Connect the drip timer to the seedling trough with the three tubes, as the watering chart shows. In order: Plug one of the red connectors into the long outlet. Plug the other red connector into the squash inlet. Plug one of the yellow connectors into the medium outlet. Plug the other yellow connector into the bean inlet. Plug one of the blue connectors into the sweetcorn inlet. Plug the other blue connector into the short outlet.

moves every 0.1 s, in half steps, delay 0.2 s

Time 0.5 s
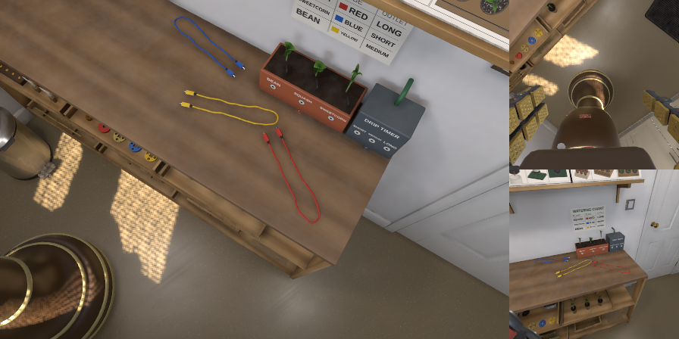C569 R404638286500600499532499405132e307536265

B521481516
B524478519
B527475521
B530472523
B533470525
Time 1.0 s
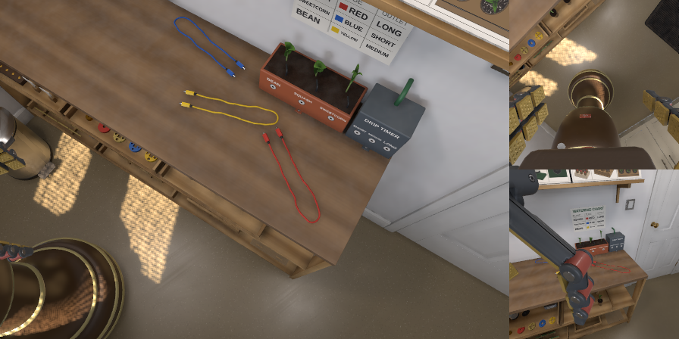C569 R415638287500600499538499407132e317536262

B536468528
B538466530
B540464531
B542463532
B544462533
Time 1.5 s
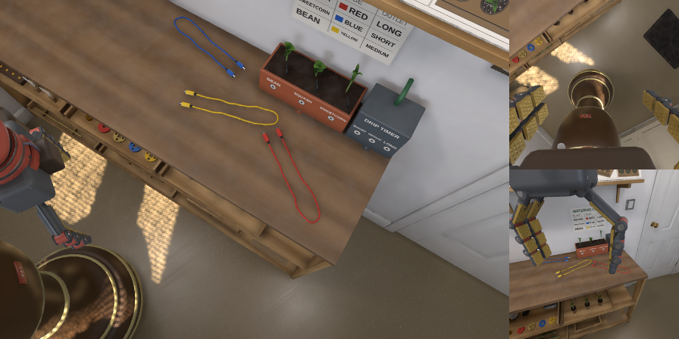C569 R434639291500600499547499412132e339536256

B545460535
B546459536
B547459536
B547458536
B547458536
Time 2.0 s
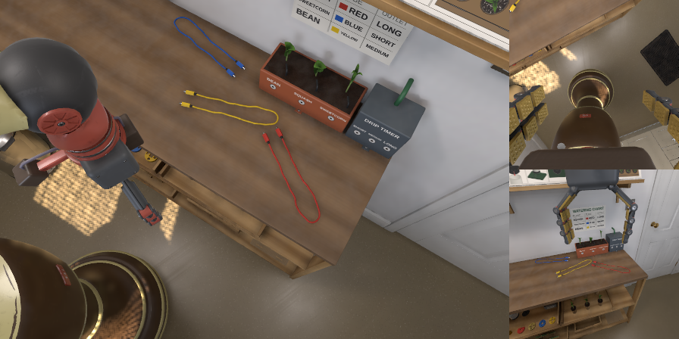C569 R459638299500600499557499418132e367536252

B548458536
B547458536
B546459536
B546460535
B545461534
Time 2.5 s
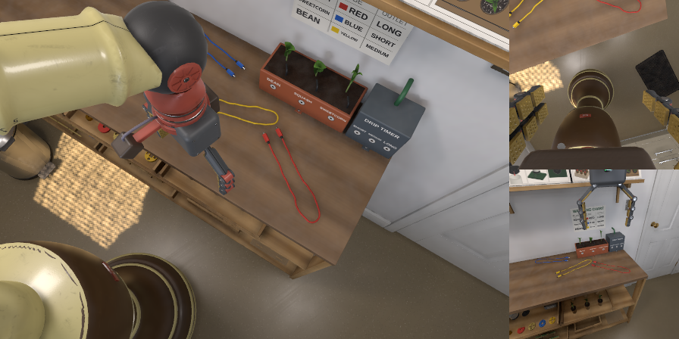C569 R486639311500600499569499427132e405536253

B543462533
B541463532
B539465530
B536467528
B534469527
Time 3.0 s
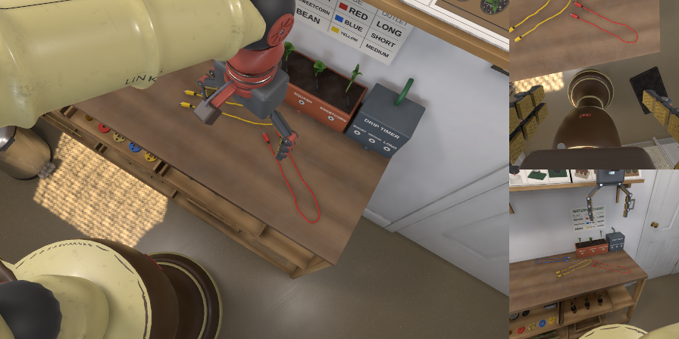C569 R504639323500600499576499435132e428536256

B532472525
B529474522
B526477520
B522480518
B519482515
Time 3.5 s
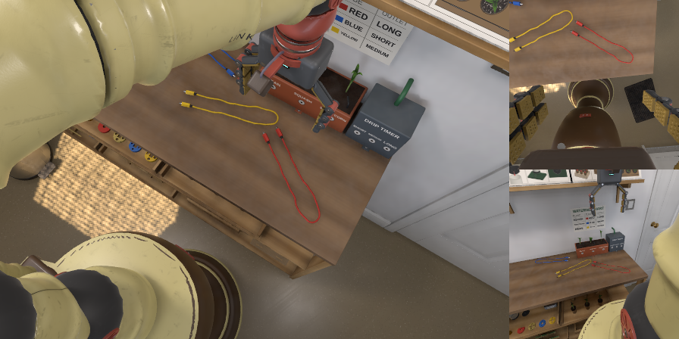C569 R518639335500600499582499443132e449536261

B516485512
B512489510
B509492507
B505495504
hold
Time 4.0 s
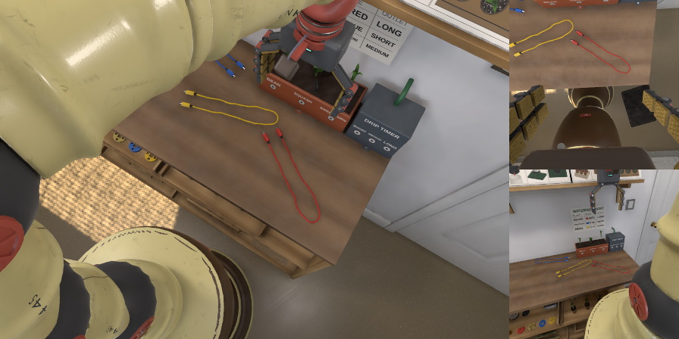C569 R525639342500600499585499447132e461536264

hold
R497512503500494500460
R497530512500486500460
R498554519500476500460
R497566521500470500500
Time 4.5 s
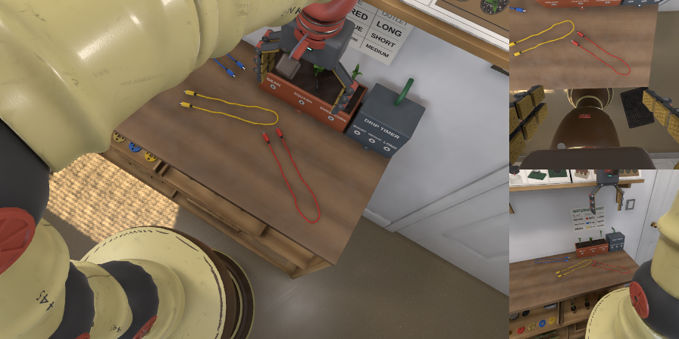C569 R525640343500600499586499450132e463536265

R497572521502470501500
R496572518503470499460
R494572517503470499460
R493572516503470499460
R493572521503472499460
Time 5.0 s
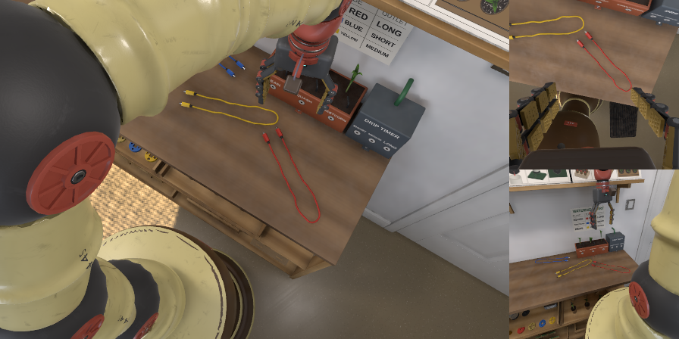C569 R525659349500600499597499474101e469539274

R494574524500472500460
R498574525500474500460
R501576522502474501465
R502574521503474499500
R502572521503476499500
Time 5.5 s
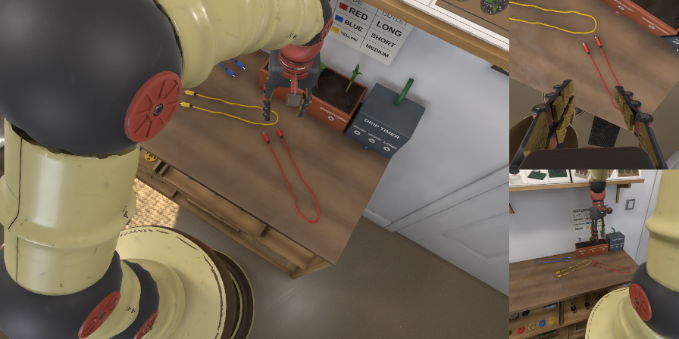C569 R524682357500600498600500502051e477547289

R503570523503476499500
R505572524502476501500
R508574526502478501500
R513572525503480499500
R511572525501480498500
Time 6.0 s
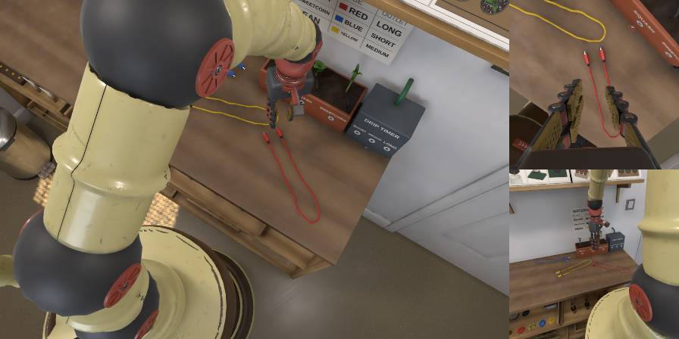C569 R524700363500600499598500522034e483555300

R507570523501480498500
R506566525503482499500
R507558523503486499500
R506542516502490501500
R505524509502494501500
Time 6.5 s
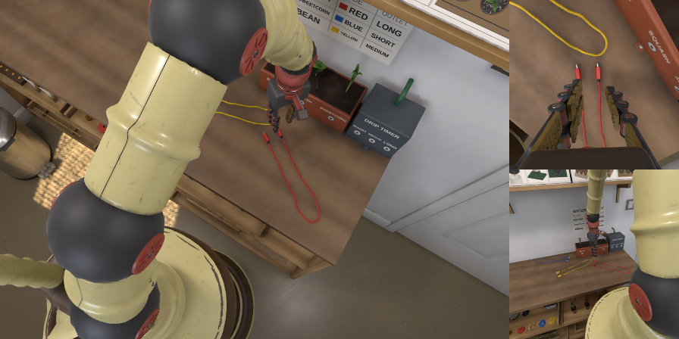C569 R527721371501600499592500540034e491569315

R504508502
hold
R499496497501500498500
hold
hold
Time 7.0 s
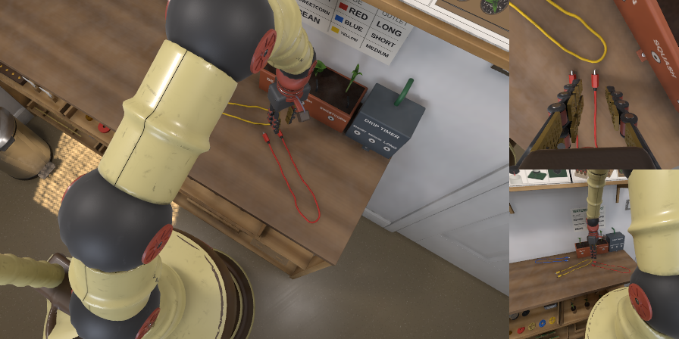C569 R527724373501600500591499542034e492572317

hold
hold
R502494496
R502492495
hold
hold
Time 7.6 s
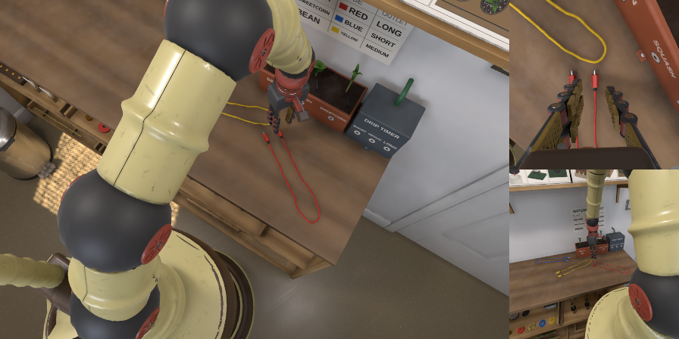C569 R527724373501600500591499542034e492572317

hold
R501506494502500501496
R502514490504500502500
R504528486504500502500
R508536488504500502506
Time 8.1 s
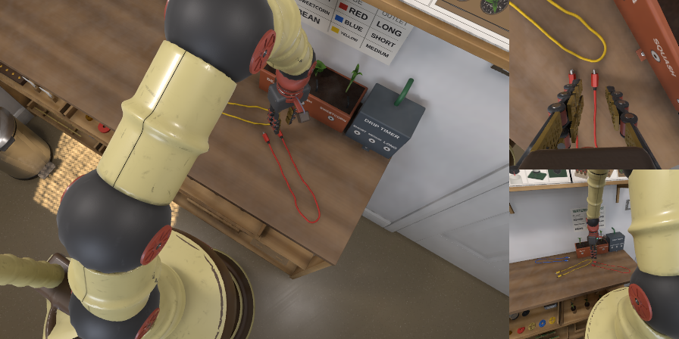C569 R528725372501600500591499542034e493572317

R505540489504500502500
R503538493504502502500
R501534494
R498530495
R498520495
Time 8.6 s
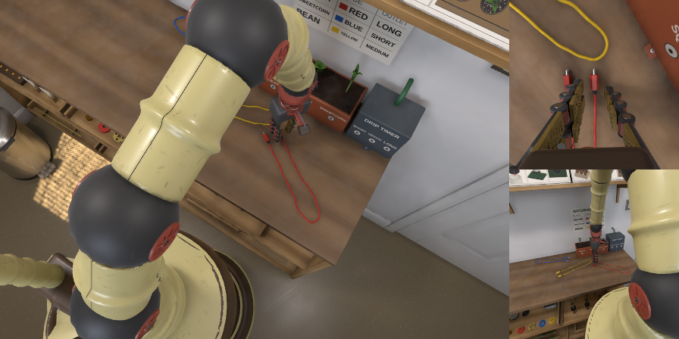C569 R529736370499600503591500541030e497579319

R499512497
hold
hold
hold
hold
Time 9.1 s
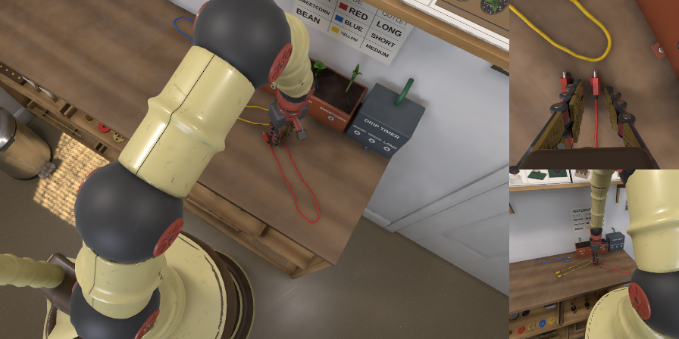C569 R528740370499600503591500542030e498581321

R501496498
R503496499500500500470
hold
hold
hold
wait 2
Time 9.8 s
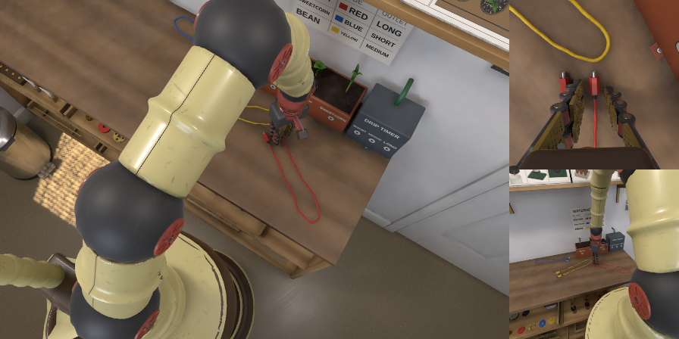C569 R529740370499600503591500542029e498581321

hold
R501498498
hold
hold
hold
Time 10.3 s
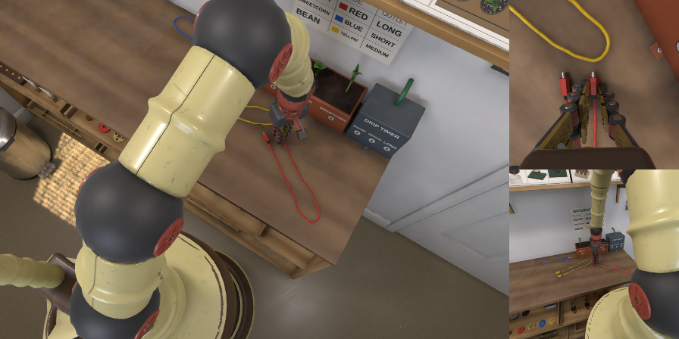C569 R529740370499600503591500542013e498581321

hold
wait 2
R500484496
R500470491
R505452489
R514446484500502500500
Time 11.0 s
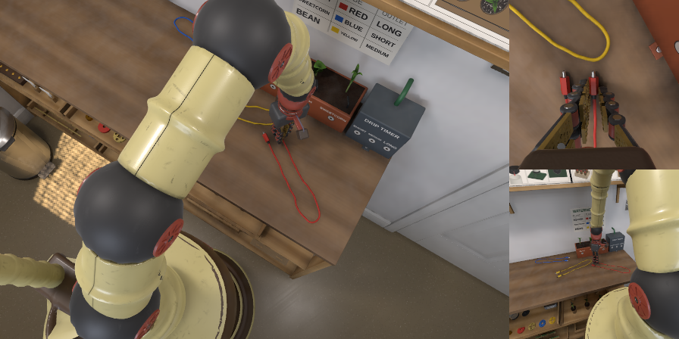C569 R529738370499600503591499542013e498581321

R531454479500510500500
R548468471500518500500
R556478468500524500500
R559482467500528500500
R554486467500528500500
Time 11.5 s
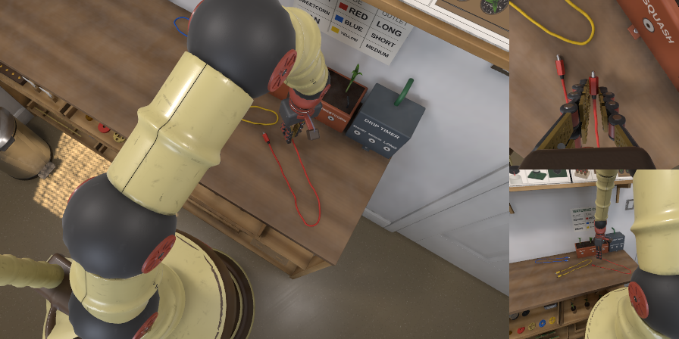C569 R536728365500600504594499533013e498574314

R551488468500528500500
R552488471498528499500
R554490472498528499500
R554494472500528500500
R554498472501528498500
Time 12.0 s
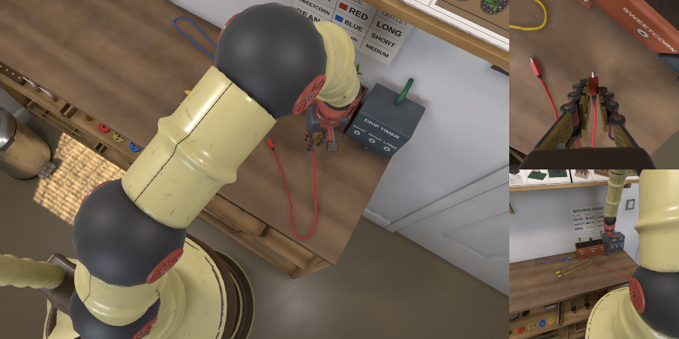C569 R552725356500600503600500505013e506573307

R554496472501526498500
R553496473498524499500
R553496473498524499500
R554500472500524500500
R551502470501524498500
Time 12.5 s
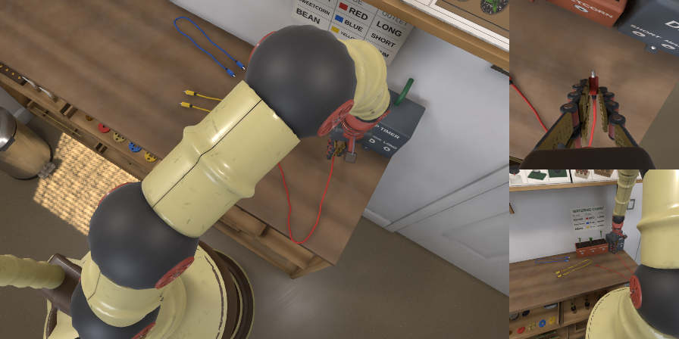C569 R566725350501600503599500484013e512575304

R552502473501524498500
R553502475498524499500
R555504479498522499500
R557506484501520498500
R556510488501518498500
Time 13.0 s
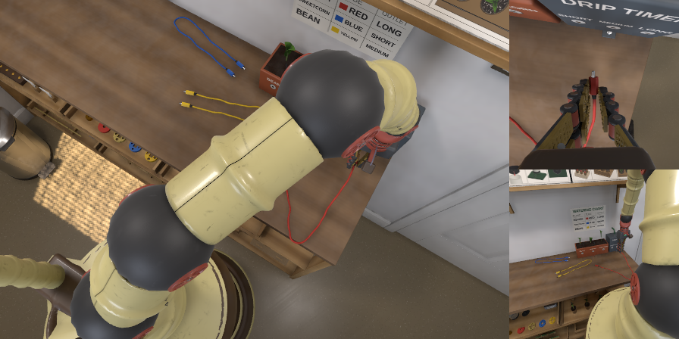C569 R582727342501600503592500461013e522580300

R551508494501516498500
R542506504501512498500
R530504507499508497500
R518502504498504499500
R508496501
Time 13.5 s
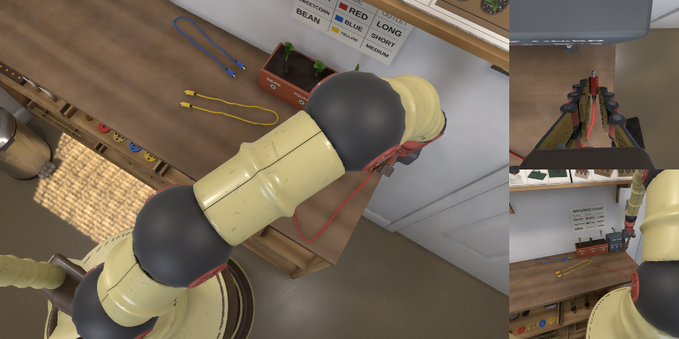C569 R594729342502600503586500450013e528586299

R500496500
hold
hold
R498496499
hold
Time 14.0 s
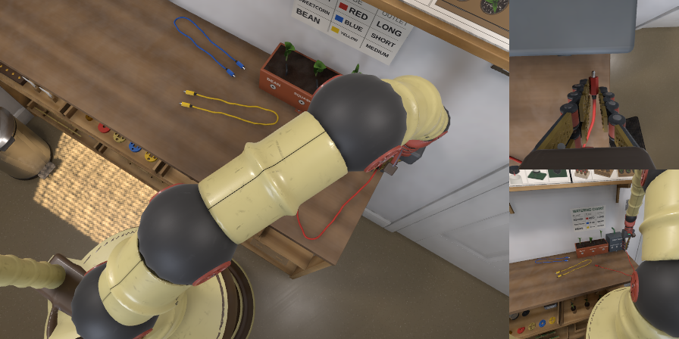C569 R596730342502600502586500449013e529588300

R497496501
R495496502
hold
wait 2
R507494514
R516492527
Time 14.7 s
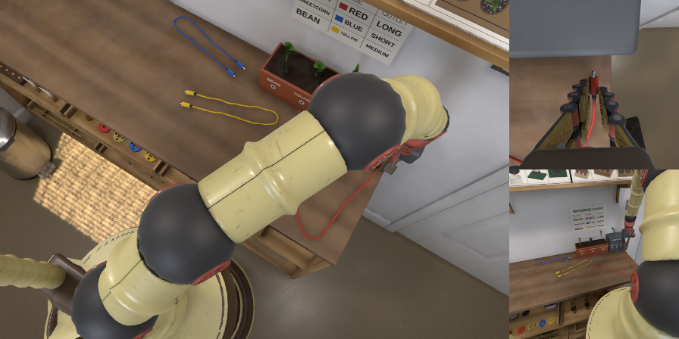C569 R596730342502600502586500449013e529588300

R516494527
R508498517
R501496507
hold
hold
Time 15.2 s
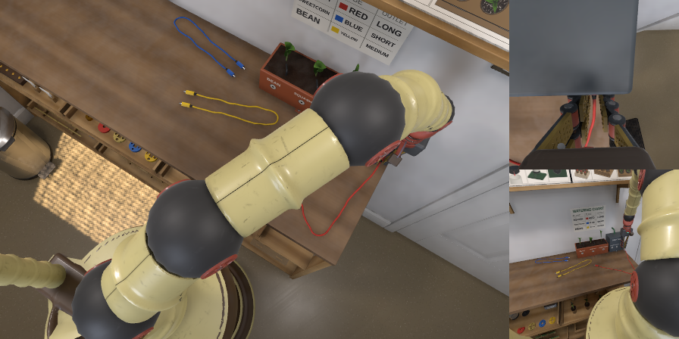C569 R599730348502600502586500449013e531591302

hold
hold
R497496501
R495496502
R495496502
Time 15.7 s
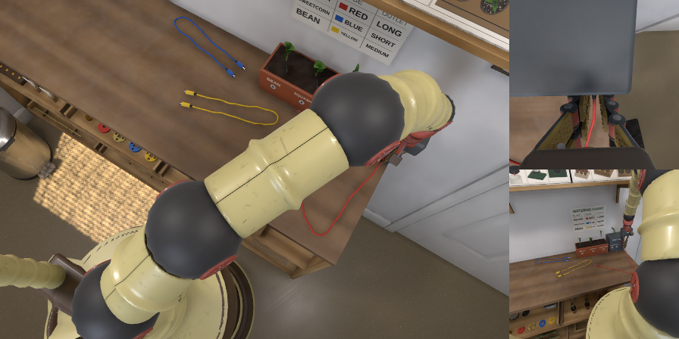C569 R600730348502600502586500449013e530591302

R497496503
R500494504
R502496505
R501496507
R501496507
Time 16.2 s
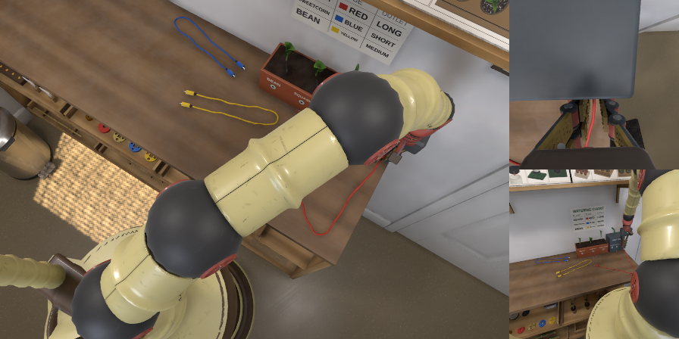C569 R600729349502600502586500449013e531592303

R496496498
hold
hold
hold
hold
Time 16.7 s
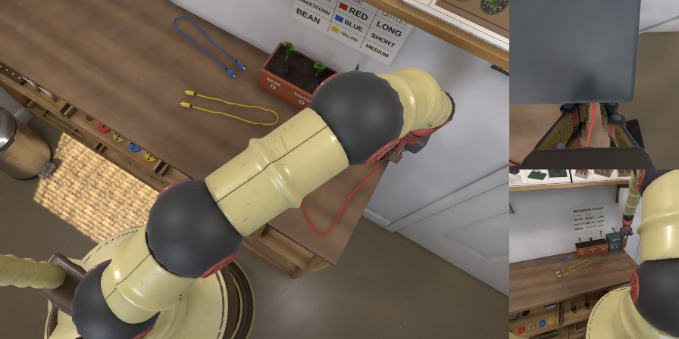C569 R600729349502600502586500449013e530591303

hold
R496496498
R497496501
hold
R498498504
R500498504
R501498507
R503498508
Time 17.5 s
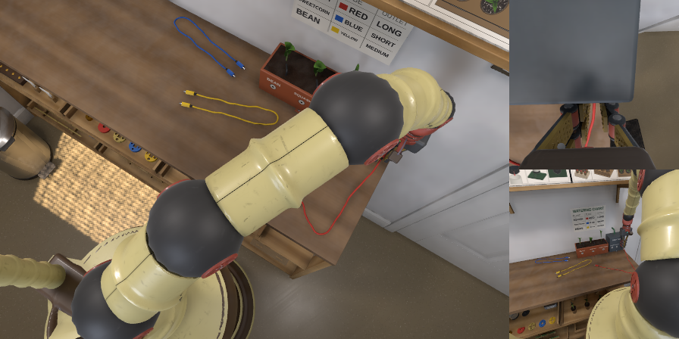C569 R600729349502600502586500448013e531592303

R502496510
R502496510
R504496511
hold
R504494511503500497500
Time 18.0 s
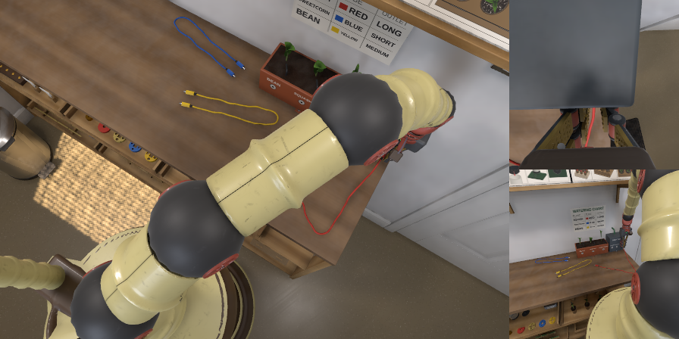C569 R600730350501600501586500448013e531593304

hold
hold
hold
R508492512
R507492514
R509492515
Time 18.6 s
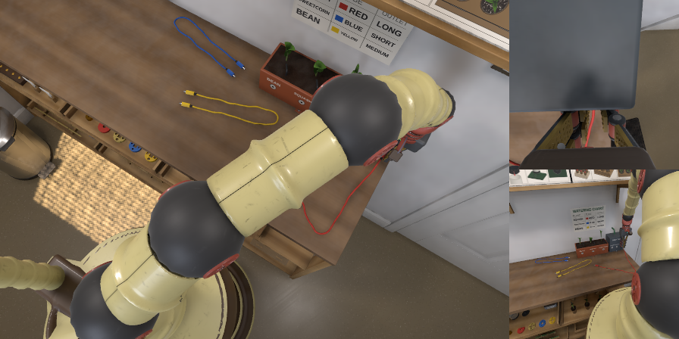C569 R600730350501600501585500448013e531594304

R511492516
R512490516
R512488516
R514488517507500494500
hold
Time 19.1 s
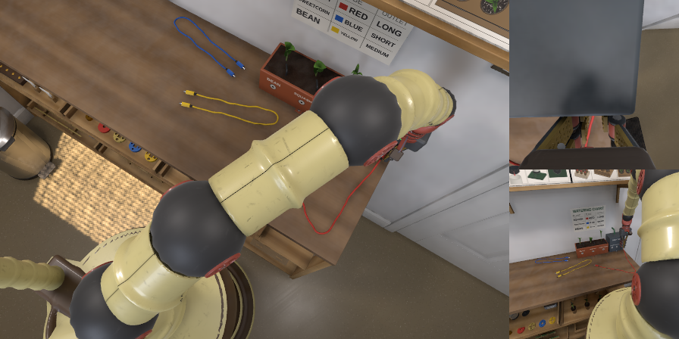C569 R600731350500600501586500448013e532595305

hold
R510486513
R508486512
R505486509
R504486506
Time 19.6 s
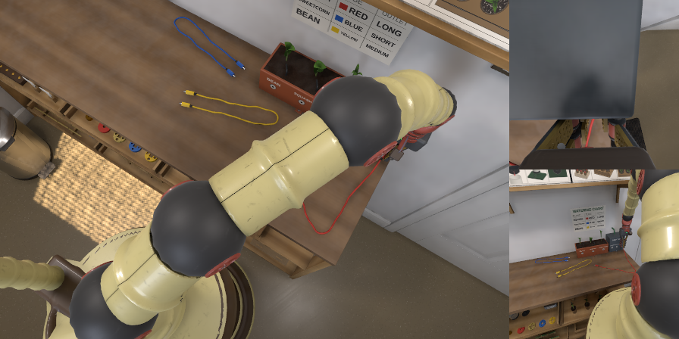C569 R601731351500600501586500448013e532595305

R503486503
R501486503
R500486500
R498486499
R496486498501500498500
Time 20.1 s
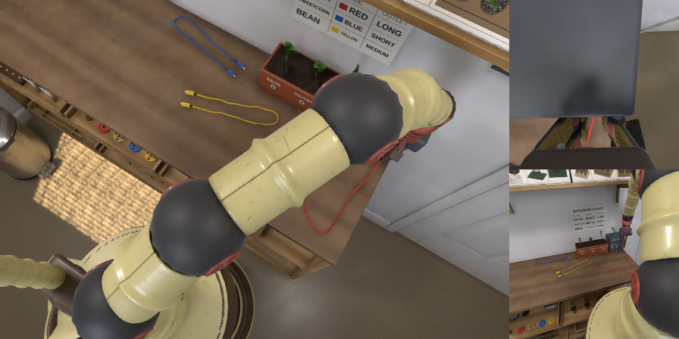C569 R601731350501600502586500448013e531593304

hold
R498490499
hold
hold
R500490500
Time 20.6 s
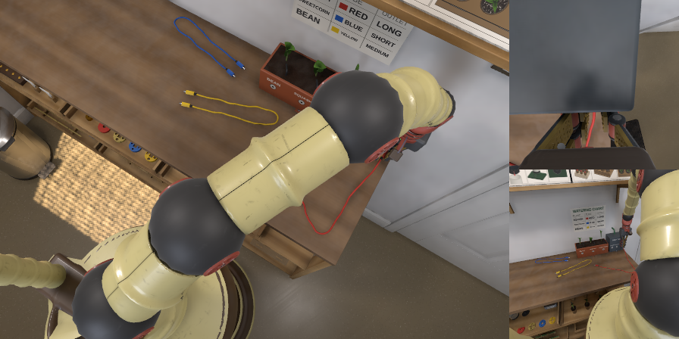C569 R601730350502600502585499448013e531592304

R499490502
R499490502
hold
hold
R501490503
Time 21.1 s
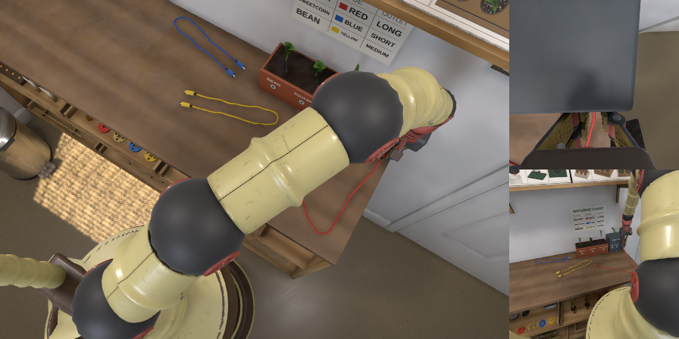C569 R601730350502600502586500448013e531593304

R502490505
hold
hold
R500492504
R500494504
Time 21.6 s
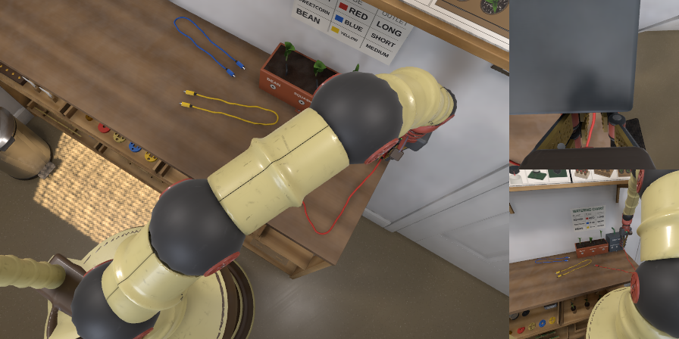C569 R601730350501600502586500448013e531593304

hold
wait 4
R498496504
R497498501
R496500498
R497502497
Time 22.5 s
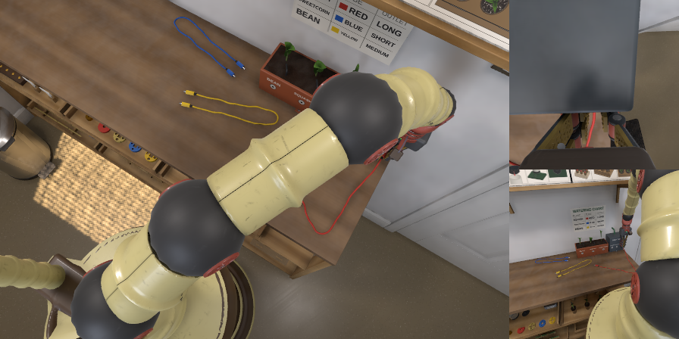C569 R601730350502600502585499448013e531593304

hold
hold
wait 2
R497502497500500500500
hold
hold
